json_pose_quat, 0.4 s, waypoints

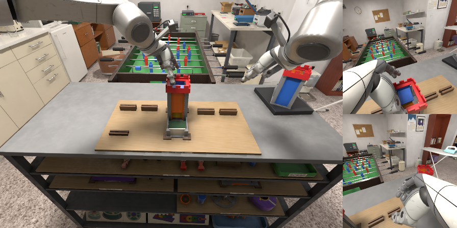R 632 -250 248, 38 43 -82, 73 -69 -3, 38, tips 14 24 134, 26 78 135, 7 78 135, -11 43 72. L 705 -10 223, -1 -44 -90, -100 1 0, 104, tips 9 10 133, 25 -110 136, 7 -113 135, -11 -43 71. Camera 142 -2 485, 78 0 -63, 0 -100 0
{"right": {"position": [0.632, -0.250, 0.248], "rotation": [0.132, -0.877, -0.374, -0.272], "gripper": 0.038, "thumb": [0.014, 0.024, 0.134], "index": [0.026, 0.078, 0.135], "middle": [0.007, 0.078, 0.135], "ring": [-0.011, 0.043, 0.072]}, "left": {"position": [0.705, -0.010, 0.223], "rotation": [0.161, 0.684, -0.694, 0.156], "gripper": 0.104, "thumb": [0.009, 0.010, 0.133], "index": [0.025, -0.110, 0.136], "middle": [0.007, -0.113, 0.135], "ring": [-0.011, -0.043, 0.071]}}

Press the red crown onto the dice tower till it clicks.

{"right": {"position": [0.632, -0.249, 0.248], "rotation": [0.131, -0.877, -0.374, -0.272], "thumb": [0.015, 0.024, 0.134], "index": [0.025, 0.078, 0.135], "middle": [0.007, 0.079, 0.135]}, "left": {"position": [0.673, 0.060, 0.255], "rotation": [0.163, 0.685, -0.693, 0.153], "thumb": [0.009, 0.011, 0.133], "index": [0.025, -0.112, 0.135]}}
